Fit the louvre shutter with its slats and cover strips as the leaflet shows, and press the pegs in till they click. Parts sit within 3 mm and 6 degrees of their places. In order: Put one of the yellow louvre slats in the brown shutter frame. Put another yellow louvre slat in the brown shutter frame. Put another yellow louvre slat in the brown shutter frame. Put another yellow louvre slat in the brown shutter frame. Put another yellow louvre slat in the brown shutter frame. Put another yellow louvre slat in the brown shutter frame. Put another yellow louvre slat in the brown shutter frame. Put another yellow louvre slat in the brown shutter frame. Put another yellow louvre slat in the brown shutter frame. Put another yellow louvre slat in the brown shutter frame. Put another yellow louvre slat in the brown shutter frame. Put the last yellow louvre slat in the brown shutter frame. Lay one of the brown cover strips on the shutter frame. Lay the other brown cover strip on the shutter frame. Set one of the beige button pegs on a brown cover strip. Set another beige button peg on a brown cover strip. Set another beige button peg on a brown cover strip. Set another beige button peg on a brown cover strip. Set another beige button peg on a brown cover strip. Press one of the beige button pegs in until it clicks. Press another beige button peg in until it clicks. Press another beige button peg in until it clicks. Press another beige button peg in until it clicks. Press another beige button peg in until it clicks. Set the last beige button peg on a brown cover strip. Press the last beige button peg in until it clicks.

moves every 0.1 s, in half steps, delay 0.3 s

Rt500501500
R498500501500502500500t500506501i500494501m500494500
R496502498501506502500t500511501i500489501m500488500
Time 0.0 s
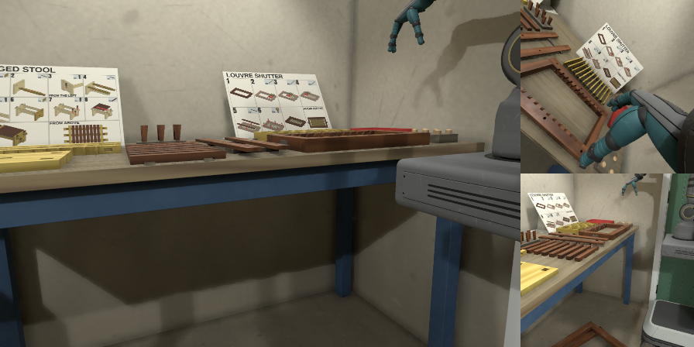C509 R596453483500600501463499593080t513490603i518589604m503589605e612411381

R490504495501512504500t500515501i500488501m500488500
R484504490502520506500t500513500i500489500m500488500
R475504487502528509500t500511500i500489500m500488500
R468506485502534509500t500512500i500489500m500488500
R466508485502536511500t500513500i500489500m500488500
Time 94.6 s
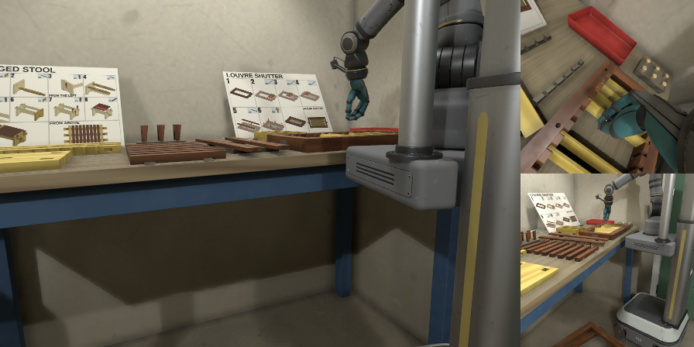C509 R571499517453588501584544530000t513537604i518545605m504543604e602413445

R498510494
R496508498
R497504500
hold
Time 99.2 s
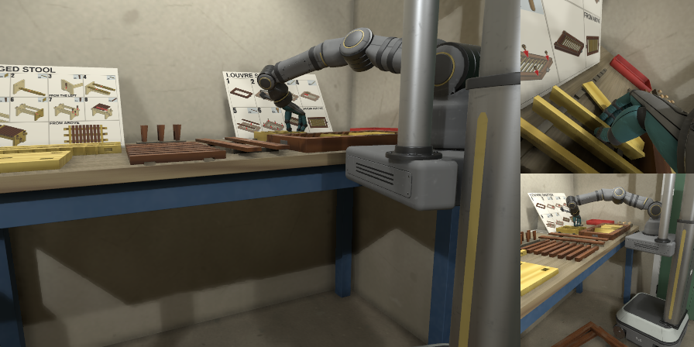C509 R531512554498599517594496533011t513527605i518551605m504552606e567456483

Rt500500499i500494500m500499500
Rt500504499i500498499m500498499
Rt501509497i500497498m500497498
Rt501513496i499495497m500496498
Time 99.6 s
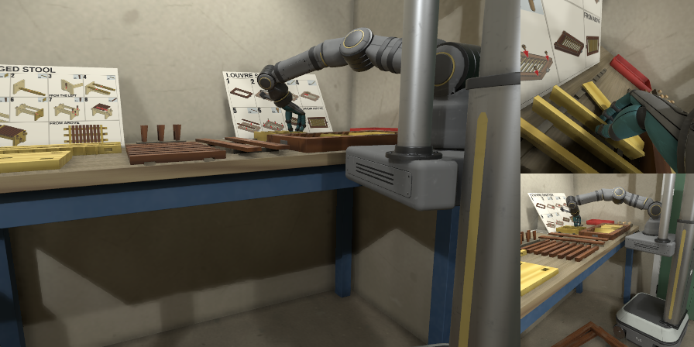C509 R531512554498599517594496533003t513531605i518546606m504546606e567456483

hold
hold
Ri500494498m500495498
hold
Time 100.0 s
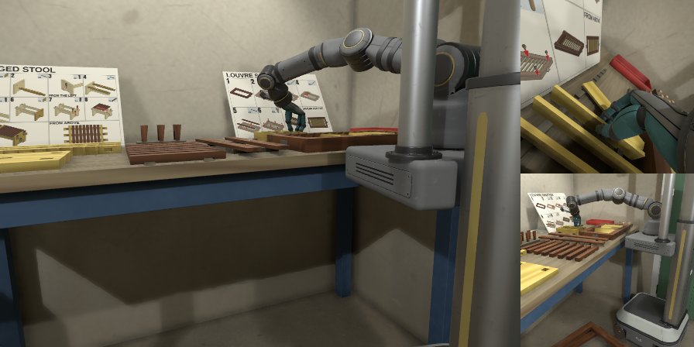C509 R531512554498599516594496533002t513532605i518546605m503546606e567456483

R503498500
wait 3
R502496499
R503494500
R503488500
R503486500
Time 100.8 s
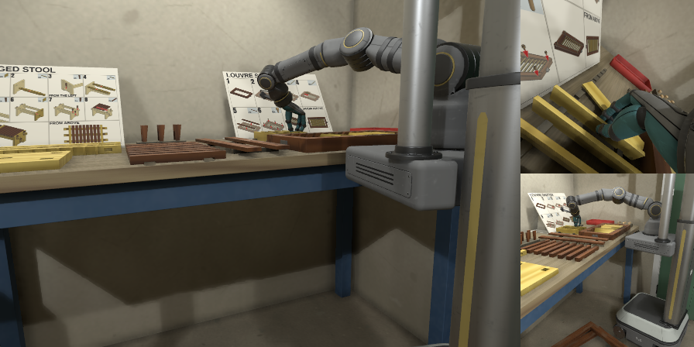C509 R531512554498599516594496533001t513532605i518546605m503546606e567456483

R502480499
R502474499
R500464500
R501454502
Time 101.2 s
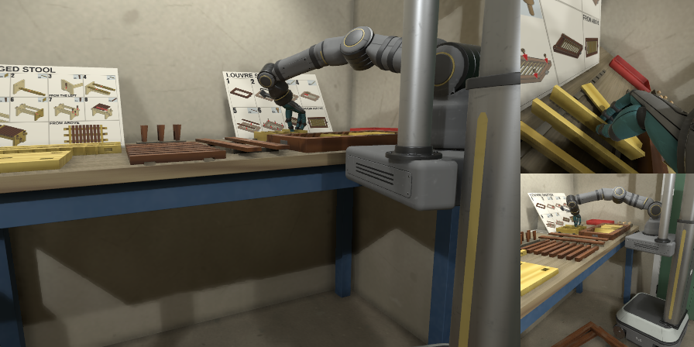C509 R531511554498599516594496533001t513532605i518546605m503546606e567456483

R501450502
R503452500
R503460500
R501470502
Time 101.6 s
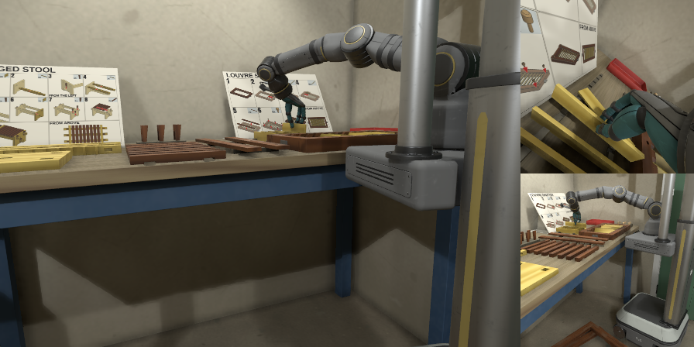C509 R531503554498599517594496533001t513532605i518546606m503546606e567454482

hold
hold
R503498500
hold
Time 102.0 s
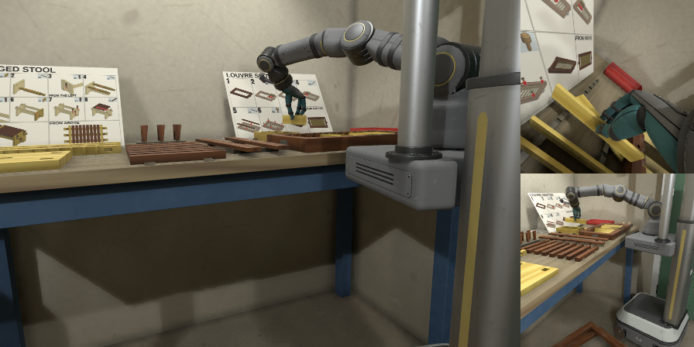C509 R531498554498599516594496533001t513532605i518546606m503546606e566453481

hold
R509498495500500503500e518488506
R516498488498500504500e536468508
R533498474495500510500e565440505
R548498461493498514500e584420496
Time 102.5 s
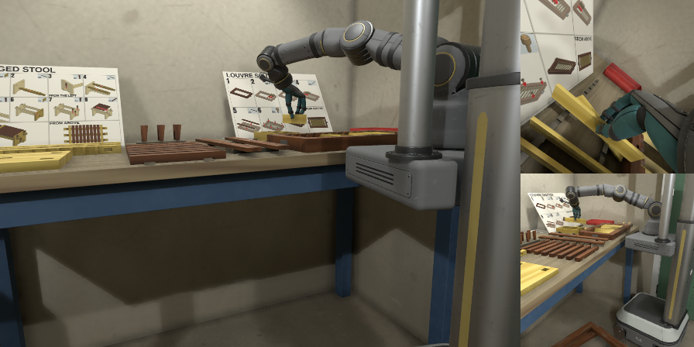C509 R531498554498599517594496533001t513532605i518546606m503546606e566453481

R563500445493498519500
R574498436490498522500
R577498430488500523500
R579502429488498523500
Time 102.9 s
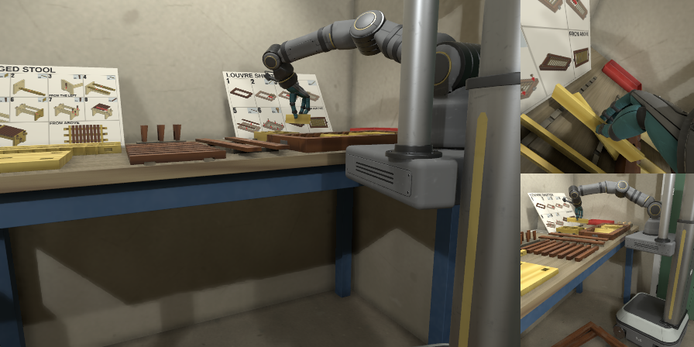C509 R535498550494599515594501534001t513532605i518546606m503546606e575444482

R577504430488498523500
R576506432488498523500
R576504432488500523500e561446418
R576504432488498523500
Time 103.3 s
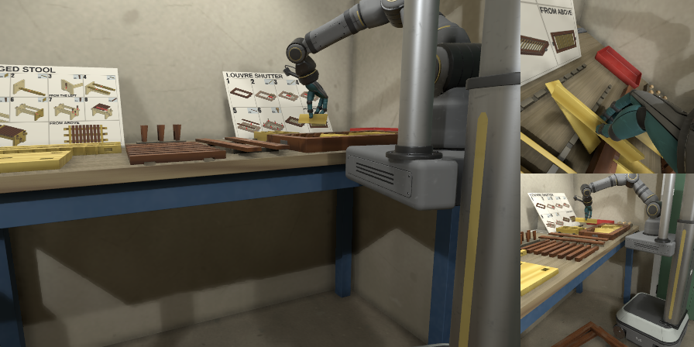C509 R547498539480598510593515534001t513532605i518546606m503546606e592429475

R576504432488498523500
R574502433488498523500i499493497
R571502433487498525500
R570504437487498522500
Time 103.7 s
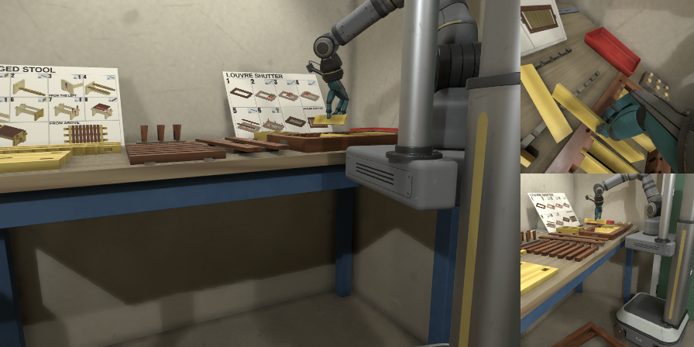C509 R560499527467594504589530534001t513532605i518546606m503546606e603418461

R559510446490498519500
R544514456493498517500
R522516473
R507514486
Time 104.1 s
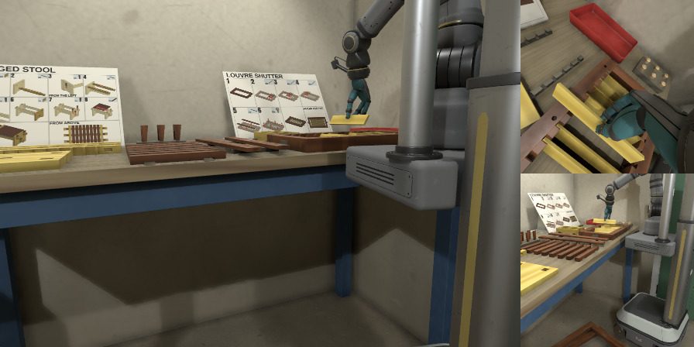C509 R573500513453588496583546532001t513532605i518546605m503546606e594411436

R497512497
R497508500
hold
hold
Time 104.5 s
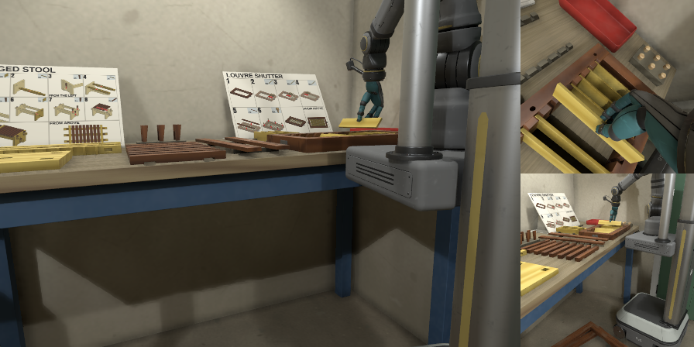C509 R577502509448585495580551532001t513532605i518546605m503546606e590412432

hold
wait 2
R498500501
hold
hold
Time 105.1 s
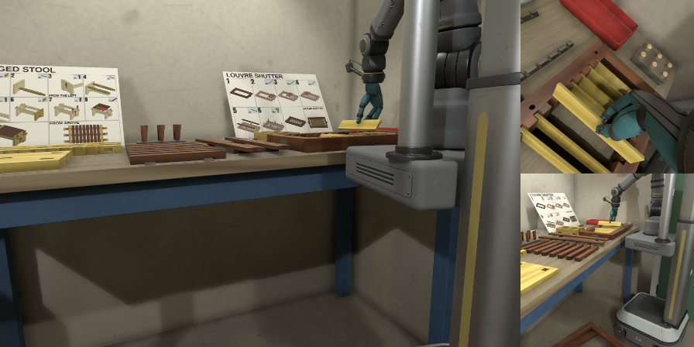C509 R576503509448585494580551532001t513532605i518546605m503546606e591412433

R501500502
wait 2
R501502502501500502500
R500502500
R500504500504500505500
R498506501505500506500
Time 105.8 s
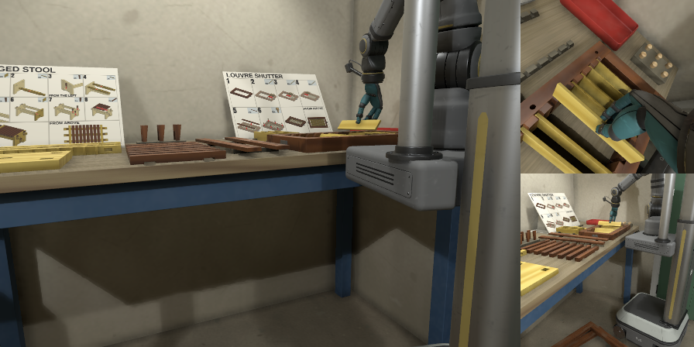C509 R576503509448585494580551532001t513532605i518546605m503546606e591412433

R498508501505500506500
R497508500504500505500
R497508497503500503500
R497508497
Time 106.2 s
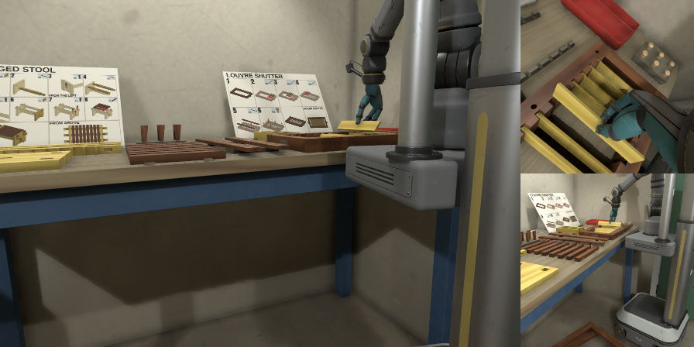C509 R576504509446584496579552533001t513532605i518546605m503546606e591412432

R497508497503502500500
hold
R499504498
R499502498
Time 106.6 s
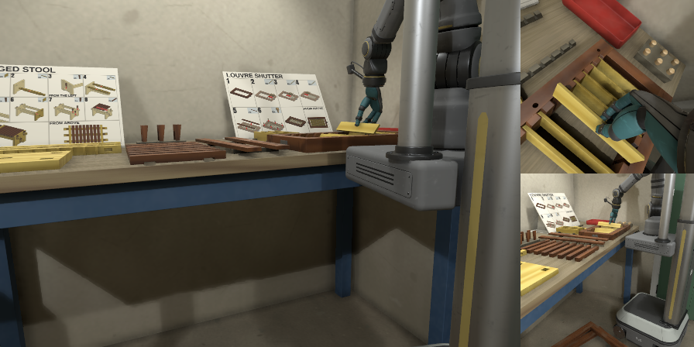C509 R575506508444583498578553534001t513532605i518546605m503546606e591412432

hold
hold
hold
R501498502501498502500
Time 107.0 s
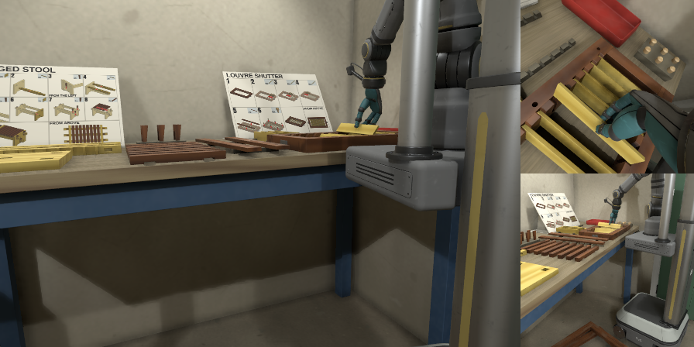C509 R575506508444583499578553534001t513532605i518546605m503546606e590412432

R500498500
R499500498500496500500
R497504500497496500500
R494508500497496500500
